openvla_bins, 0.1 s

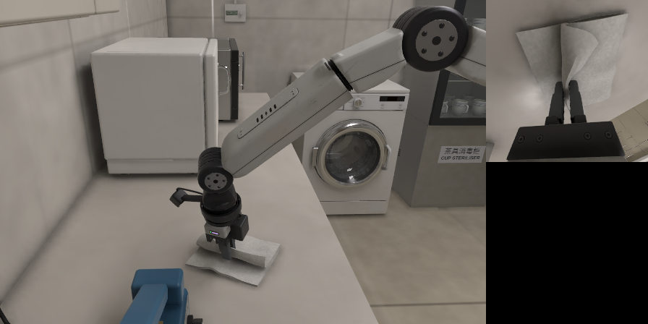R -27 164 700, 9 80 59, 39 -57 72, 7. Camera 461, 1 -92 -40

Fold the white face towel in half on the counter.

125 127 120 124 128 129 177
